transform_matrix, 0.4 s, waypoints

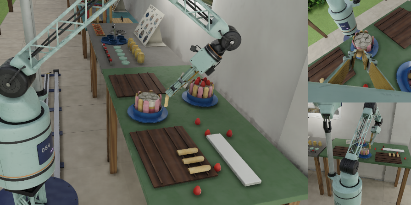R 673 224 152, -61 -10 -79, 17 95 -25, 25. Base. Camera 837 -995 743, -17 86 -47, 97 23 7
matrix: -0.774 0.171 -0.609 0.673 0.288 0.953 -0.099 0.224 0.564 -0.252 -0.787 0.152; gripper: 0.025
base: 0.000 0.000 0.000

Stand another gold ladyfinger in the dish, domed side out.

matrix: -0.789 0.052 -0.612 0.666 0.113 0.992 -0.061 0.235 0.604 -0.117 -0.789 0.150; gripper: 0.021
base: 0.000 0.001 0.000
